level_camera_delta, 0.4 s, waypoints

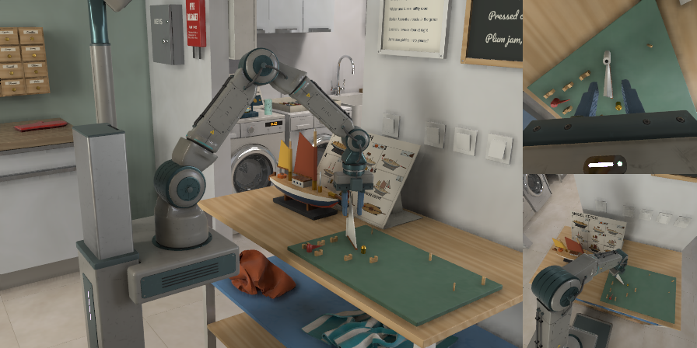R 273 564 1525, 0 100 0, 100 0 8, 34. Camera 671, 0 28 96, 100 0 0

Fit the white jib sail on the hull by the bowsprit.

R500509500500500500500
